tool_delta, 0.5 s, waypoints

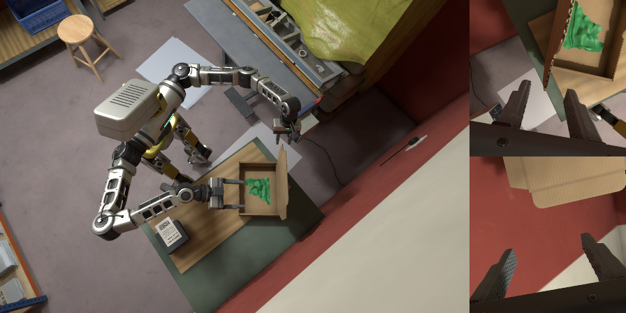R 22 1026 202, 96 27 2, -3 0 100, 80. L 214 1131 461, 0 95 -31, -100 0 1, 42. Base. Camera 2233, 0 95 33, 100 0 0

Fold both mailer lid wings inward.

R500500501500500500500 L502497556500500500493 B500500500
